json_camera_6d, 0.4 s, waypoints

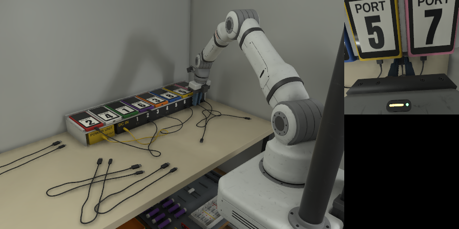R 122 -62 1466, -12 83 54, 74 -29 60, 15. Base. Camera 600, 0 -90 -43
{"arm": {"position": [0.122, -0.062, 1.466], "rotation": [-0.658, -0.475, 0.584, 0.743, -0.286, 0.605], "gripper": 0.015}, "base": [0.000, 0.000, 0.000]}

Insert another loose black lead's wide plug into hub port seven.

{"arm": {"position": [0.120, -0.064, 1.470], "rotation": [-0.658, -0.477, 0.583, 0.744, -0.286, 0.604], "gripper": 0.000}, "base": [0.000, 0.000, 0.000]}
